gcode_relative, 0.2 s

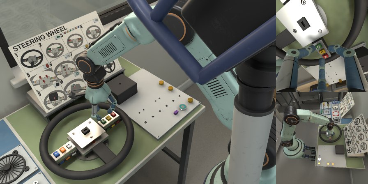R 491 107 107, 2 -1 -100, 43 -90 2, 40, tips 0 -28 147, 24 14 147, -25 14 147. Base. Camera -84 494 823, 51 -53 -68, -75 -66 -5

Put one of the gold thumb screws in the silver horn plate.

G91 G1 X-0.6 Y-22.2 Z-0.2 A0.2 B-0.1 C7.5 S40.9
